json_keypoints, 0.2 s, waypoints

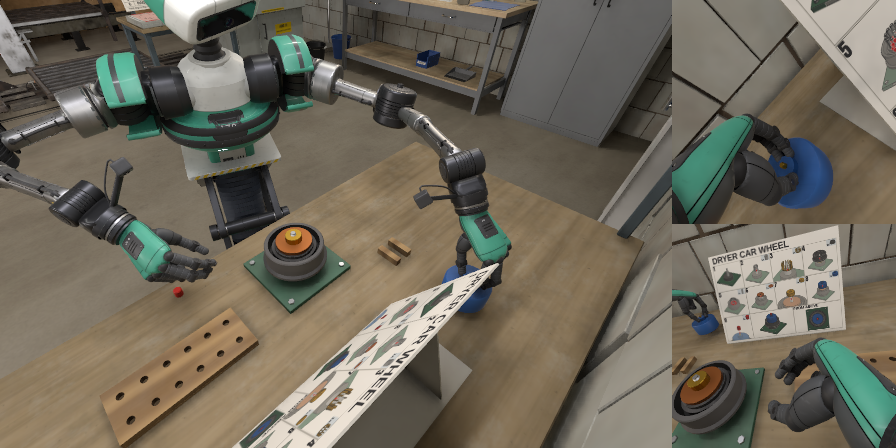R 499 -127 994, -7 74 -67, 100 10 0, 28, tips 15 25 125, 23 68 126, 6 68 126, -10 41 66, -21 39 60. L 708 344 944, 0 0 -100, -100 -10 0, 19, tips 15 -30 124, 24 -63 125, 6 -66 125, -10 -43 56, -22 -42 51. Base. Camera 986 -66 1471, -67 29 -68, 40 92 0
{"right": {"points": [507.5, -216.0, 1074.2, 474.7, -129.7, 993.8, 522.4, -125.1, 993.6], "thumb": [14.9, 25.4, 124.6], "index": [23.3, 68.3, 125.5], "middle": [6.3, 68.2, 125.6], "ring": [-9.8, 40.7, 66.4], "little": [-21.0, 38.8, 60.0]}, "left": {"points": [707.3, 344.6, 1063.8, 688.1, 342.5, 943.8, 726.9, 346.3, 943.9], "thumb": [15.1, -30.2, 124.0], "index": [23.9, -62.6, 125.0], "middle": [5.8, -65.9, 125.1], "ring": [-10.0, -42.5, 55.6], "little": [-21.7, -41.8, 50.8]}, "base": [0.0, 0.0, 0.000]}

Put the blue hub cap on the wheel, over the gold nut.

{"right": {"points": [506.7, -216.2, 1075.4, 474.0, -130.0, 995.0, 521.7, -125.3, 994.9], "thumb": [15.0, 25.3, 124.6], "middle": [6.3, 68.5, 125.6], "ring": [-9.9, 40.7, 65.8], "little": [-20.8, 38.7, 60.0]}, "left": {"points": [680.1, 308.4, 1092.9, 668.6, 307.8, 972.9, 692.8, 309.9, 973.0], "thumb": [17.2, -54.6, 115.1], "index": [21.4, -50.4, 120.9], "middle": [5.7, -52.9, 120.1], "ring": [-10.1, -43.1, 55.5], "little": [-20.8, -40.5, 52.0]}, "base": [0.0, 0.1, 0.000]}
